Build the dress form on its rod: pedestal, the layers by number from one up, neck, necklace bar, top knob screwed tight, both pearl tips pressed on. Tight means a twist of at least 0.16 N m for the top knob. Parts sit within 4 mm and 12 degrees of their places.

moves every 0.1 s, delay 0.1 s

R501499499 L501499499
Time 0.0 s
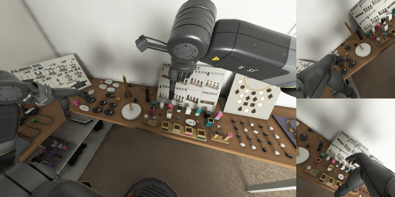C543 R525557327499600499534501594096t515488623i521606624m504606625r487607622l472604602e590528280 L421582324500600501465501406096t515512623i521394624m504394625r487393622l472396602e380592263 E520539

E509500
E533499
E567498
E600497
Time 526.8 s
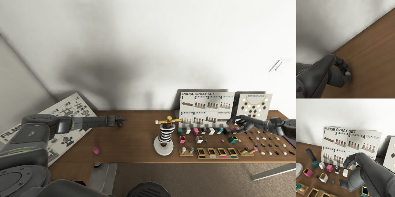C541 R630631334442581500502501600041t514519624i524575625m506574625r490541566l478540559e634568240 L441677370500600501507501400007t515465624i524442625m506444625r490459558l479460553e395582303 E515542

L499483500i498509497r500499499l500499499
L500487499
L500492500
Lr499499499l500499499
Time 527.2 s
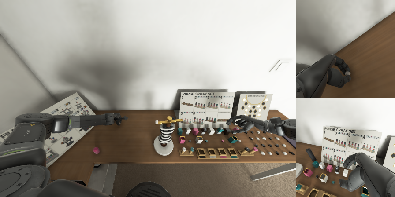C541 R630631334442581500502501600041t514519624i524575625m506574625r490541566l478540559e634568240 L441672370500600501507501400007t515465624i524442626m506444625r490458557l478459552e393580303 E515542

hold
hold
hold
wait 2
L509489493500502500500e498494501
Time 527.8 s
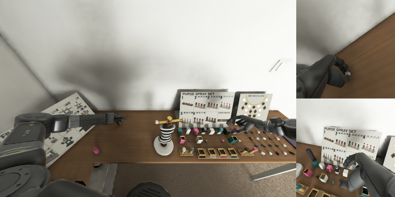C541 R630631334442581500502501600041t514519624i524575625m506574625r490541566l478540559e634568240 L441672370500600501507501400007t515465624i524442626m506444625r490458556l478458551e393580303 E515542

L520479486500504500500e496490501
L532469481501506500500e497489502
L539464480500508500500
L544461482500509500500
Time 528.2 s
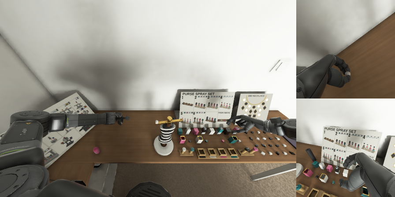C541 R630631334442581500502501600041t514519624i524575625m506574625r490541566l478540559e634568240 L450663365500600502501502400007t515465624i524442626m506444625r490458556l478458551e392576303 E515542

L544461485500508500500
L546462489500508500500
L547462492499507500500e518493519
L548463493499507500500e522492522
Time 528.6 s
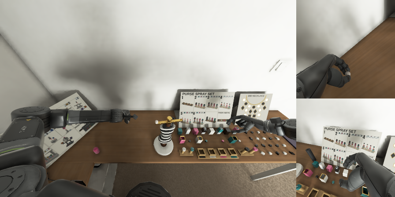C541 R630631334442581500502501600041t514519624i524575625m506574625r490541566l478540559e634568240 L470646360500600502489501401007t515465624i524442626m506444625r490458556l478458551e397574309 E515542

L549463493500507500500e525493522
L549464493500507500500e528494522
L550464494500507499500e532494522
L549466495500506500500e534493522
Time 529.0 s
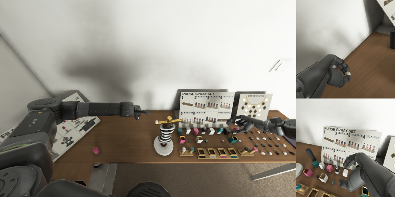C541 R630631334442581500502501600041t514519624i524575625m506574625r490541566l478540559e634568240 L489632357500600501479501402007t515465624i524442626m506444625r490458556l478458551e408571317 E515542

L550466495500506500500e539491522
L550467493500506500500e540490520
L551467491500506499500e543489518
L550467489500505499500e545487516
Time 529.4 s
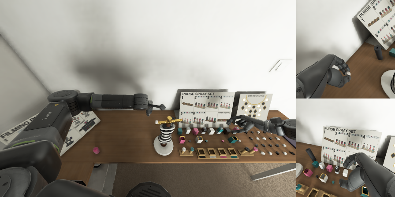C541 R630631334442581500502501600041t514519624i524575625m506574625r490541566l478540559e634568239 L507621355500600501472501404007t515465624i524442626m506444625r490458556l478458551e424567325 E515542

L548468486500505500500
L547468481500504500500
L545469476500504500500t501484495i498510496
L542472469500504500500
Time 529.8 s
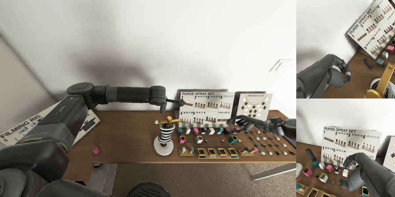C541 R629631334442581500502501600041t514519624i524575625m506574625r490541566l478540559e634568239 L527608349500600501466501406007t515465624i524442626m506444625r490458556l478458551e441562330 E515542

L537476464500504499500e541487502
L526483465500503499500
L514489472500502500500
L505495484
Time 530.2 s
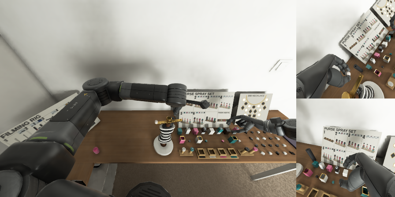C541 R629631334442581500502501600041t514519624i524575625m506574625r490541566l478540559e633568240 L540600336501600501462501408007t515465625i524442625m506444625r490458556l478458551e454559330 E515541

L500497494
hold
hold
hold
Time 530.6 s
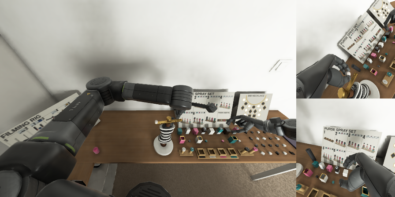C541 R629631334442581500502501600041t514519624i524575625m506574625r490541566l478540559e633568240 L541600334500600501461501408007t515465625i524442625m506444625r490458556l478458551e455559330 E515542

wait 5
L498499499
hold
hold
hold
L501499497500500502500
L504499494500500505500
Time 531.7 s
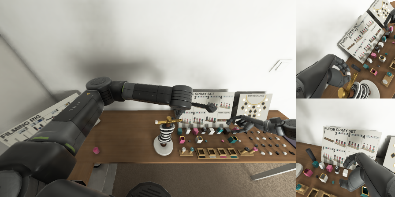C541 R629631334442581500502501600041t514519624i524575625m506574625r490541566l478540559e634568240 L541600333500600501461501408007t515465625i524442625m506444625r490458556l478458551e455558330 E515542

L507499492499500508500
L508498491499500508500
L506498493499500506500
L503499495500500504500
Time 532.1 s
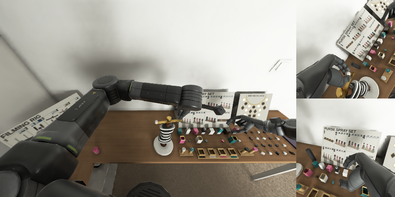C541 R629631334442581500502501600041t514519624i524575625m506574625r490541566l478540559e633568240 L544599330490599500462496408007t515465625i524442625m506444625r490458556l478458551e463556329 E515542

L500501497
L499502499t502484494m500506497
L499503499
L499503499
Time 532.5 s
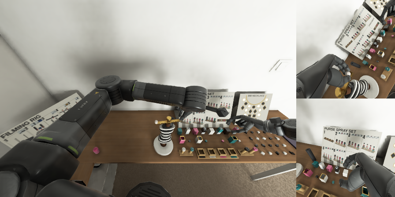C541 R629631334442581500502501600041t514519624i524575625m506574625r490541566l478540559e634568240 L544600330488599500462495408007t515465624i524442625m507444625r490458556l478458551e465556329 E515542

L500503499
L501503501
L499502501500500500500
L497501501
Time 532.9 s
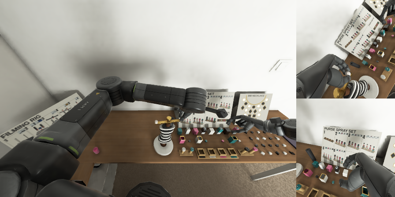C541 R629631334442581500502501600041t514519624i524575625m506574625r490541566l478540559e633568240 L545602330488599500462495408007t515465624i524442625m507444625r490458556l478458551e465557329 E515542

L495500500
L496500499
L497500497
L498501496t502485495i497511496m499506498
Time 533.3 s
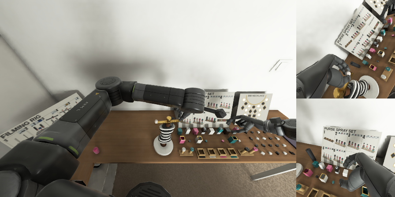C541 R629631334442581500502501600041t514519624i524575625m506574625r490541566l478540559e633568239 L544602330488599500462495408007t516465624i524442625m507444625r490458556l478458551e464558329 E515542

L499501496
L500501497
L500500499
L499501501
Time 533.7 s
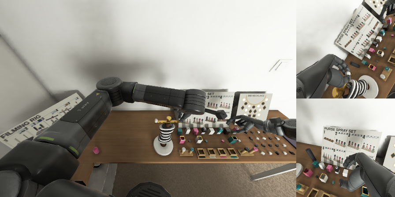C541 R629631334442581500502501600041t514519624i524575625m506574625r490541566l478540559e633568239 L545603330488599500462495408007t516465624i524442625m506444625r490458556l478458551e465558329 E515542

hold
L498501501
L498501500
L498501499
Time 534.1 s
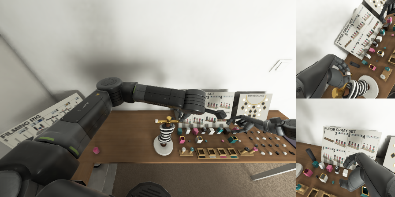C541 R629631334442581500502501600041t514519624i524575625m506574625r490541566l478540559e633568240 L544603330488599500462495408007t516465624i524442625m506444625r490458556l478458551e465558329 E515542

hold
hold
L498500499t500485495m500506497
hold
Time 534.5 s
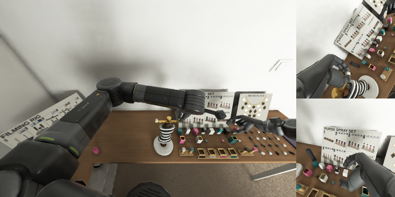C541 R629631334442581500502501600041t514519624i524575625m506574625r490541566l478540559e633568240 L544604330488599500462495408007t516465624i524442625m506444625r490458556l478458551e465558329 E515542

L498500499
hold
hold
L498501499
L498502499
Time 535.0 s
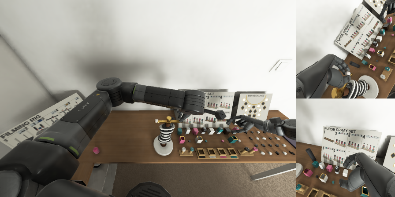C541 R629631334442581500502501600041t514519624i524575625m506574625r490541566l478540559e633568240 L544604330488599500462495408007t515465624i524442625m506444625r490458556l478458551e464559329 E515542

L498503499
L498503499
L498503499
L498503499
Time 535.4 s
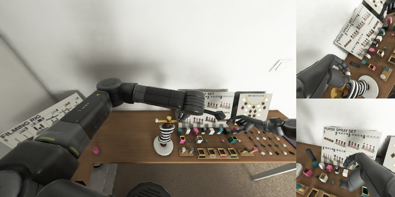C541 R629631334442581500502501600041t514519624i524575625m506574625r490541566l478540559e633568240 L544605330488599500462495408007t515465624i524442625m506444625r490458556l478458551e464559329 E515542

hold
hold
hold
Lt500493498i499506498m500503499
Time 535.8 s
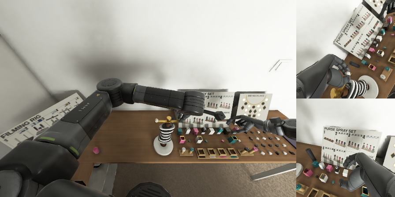C541 R629631334442581500502501600041t514519624i524575625m506574625r490541566l478540559e633568240 L544605330488599500462495408007t515465624i524442625m506444625r490458556l478458551e464559329 E515542

Lt501500500i500501500m500501500
Lt500501500i500499500m500499500
Lt500501500i500498500m500498500
L498501499t500501500i500498500m500497500
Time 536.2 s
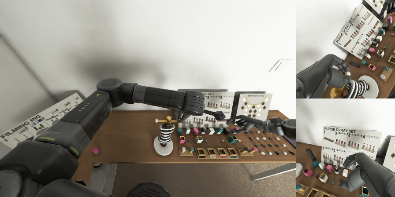C541 R629631334442581500502501600041t514519624i524575625m506574625r490541566l478540559e633568240 L544605330488599500462495408010t515467625i524440626m506444625r490458556l478458551e464559329 E515542

Lt500502500i500497500m500497500
Lt500507500i499493500m500491500r500500503l500501503
Lt500505500i500495500r500501504
Lm500495500r501503504l501502506
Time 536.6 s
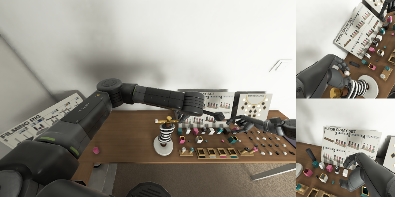C541 R629631334442581500502501600041t514519624i524575625m506574625r490541566l478540559e633568240 L544605330488599500462495408023t515472625i523434626m506435625r490458559l478459553e464560329 E515542

Lr500501505l500501503
L499498499r500501505l500500503
L499497499r500499503l500500502
L499494499500500499500r500500502
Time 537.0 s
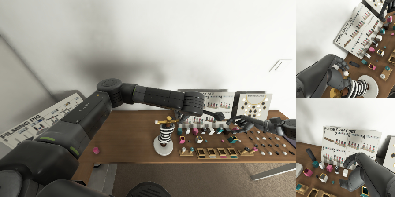C541 R629631334442581500502501600041t514519624i524575625m506574625r490541566l478540559e633568240 L544605330488599500462495408024t515473624i524434626m506434625r490460564l478460557e465559329 E515542

L498492499500500497500r500500502
L498488499501500495500l501500501
L497485499501500493500
L494480501501500493500e488492502
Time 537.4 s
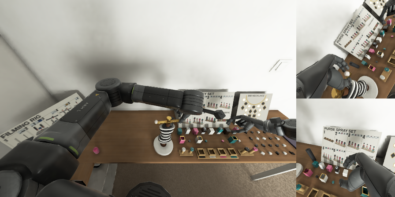C541 R629631334442581500502501600041t514519624i524575625m506574625r490541566l478540559e633568240 L544602330492600500461497408024t515473625i524434626m506434625r490460566l479460559e462559329 E515542

L490476505501500493500l500501501e483489503
L491478506501500495500
L494488503
hold
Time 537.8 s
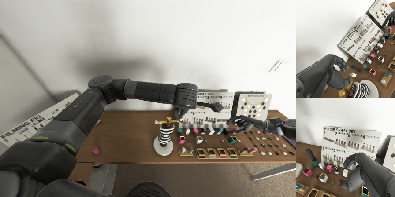C541 R629631334442581500502501600041t514519624i524575625m506574625r490541566l478540559e634568240 L542594332500600502461502408024t515473625i524434626m506434625r490460566l478461560e457556330 E515542

L499499499
hold
hold
hold
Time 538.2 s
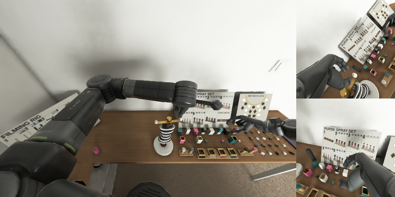C541 R629631334442581500502501600041t514519624i524575625m506574625r490541566l478540559e633568240 L542594332500600501461501408024t515473625i524434626m506434625r490460566l478461560e457556330 E515542

hold
hold
L501499498500500502500t500497500i500504500m500503500
L503500497499500504500t500494500i500506500m500505500
L505500496499500507500i500506500m500505500
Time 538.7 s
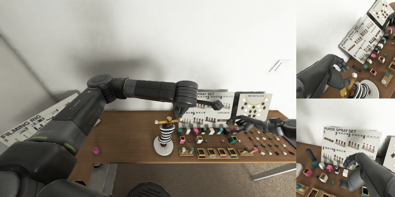C541 R629631334442581500502501600041t514519624i524575625m506574625r490541566l478540559e634568240 L543595331497600500461499408016t515469625i524438626m506437625r490460566l478461560e459555330 E515542

L505500497499500508500t500495500i500506500m500505500
L504499497500500507500t500495500i500506500m500505500
L502500497500500505500t500495500i500507500m500505500
L500507498t500495500i500507500m500505500
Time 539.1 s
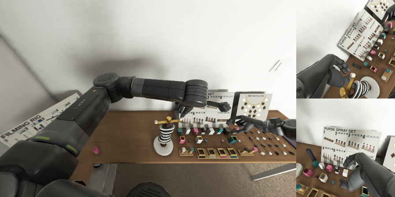C541 R629631334442581500502501600041t514519624i524575625m506574625r490541566l478540559e633568240 L544595331488599500462496408005t515464625i524444626m506443625r490460566l478461560e464553329 E515542

L498513499t500495500m500505500
L498513500t500495500m500505500
L498508500t500497499i499503499m500502499
L499505499t501491497i498505498m500504498r500500498l501500498
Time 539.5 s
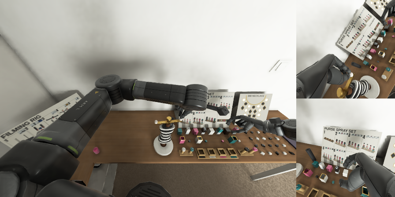C541 R629631334442581500502501600041t514519624i524575625m506574625r490541566l478540559e633568240 L544599331487599500462495408000t515459625i524449626m506448625r490460566l478461560e465556329 E515542

L499505498t501485494i497508497m500507497r500500497l501500497
L500505499t502483493i498508496m499507496r500500497
L500505500t501490497i499506498m499504498r500500497l501500497
L499506500t501493498i499504498m500502499r500500497
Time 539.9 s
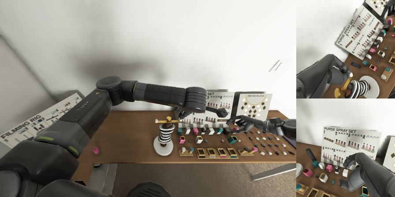C541 R629631334442581500502501600041t514519624i524575625m506574625r490541566l478540559e633568240 L545601331487599500462495408000t515456623i524450625m506450624r490460563l479461556e465557329 E515542

L499507499t501495498i498506498r500500497l500500498
L498508499t501495498m500502499l500499498
L498509500r500499499l500499499
Lt501493498i499503498r500498499l500499500
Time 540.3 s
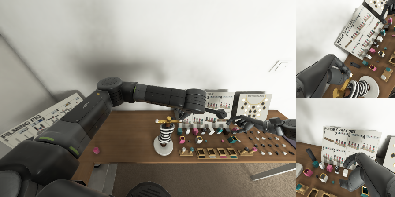C540 R629631334442581500502501600041t514519624i524575625m506574625r490541566l478540559e634568240 L545603331488599500462496408000t515457624i524451625m506450624r490460560l479460554e465558329 E515542

L497506499t501494498i499506498r500499500
Ll500500501
Lr500500501
hold
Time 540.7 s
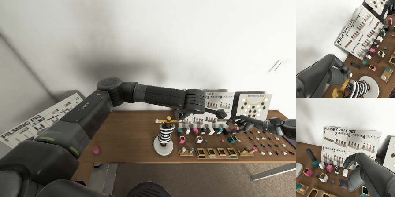C540 R629631334442581500502501600041t514519624i524575625m506574625r490541566l478540559e633568240 L545603331488599500462496408000t515457623i525452625m506449624r490459561l478460555e465558329 E515542

hold
Ll500500501
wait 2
Li498503499l501500500
hold
Li498505498
hold
L498503500
L499498500
